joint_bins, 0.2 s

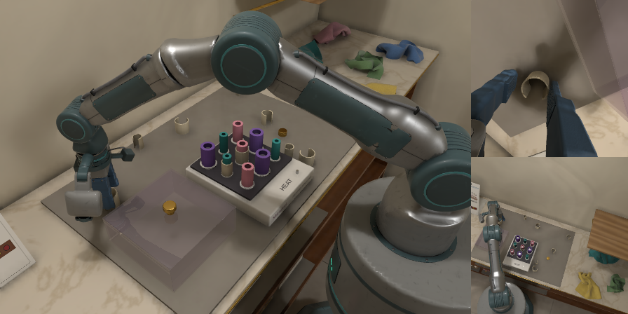R joints -8 57 66 0 57 -17, 724 98 42, 0 0 -100, -42 91 0, 56. Torso joints 151. Camera 239 601 727, 23 -73 -65, -95 -31 1

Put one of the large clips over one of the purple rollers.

128 128 128 128 128 128 45 128
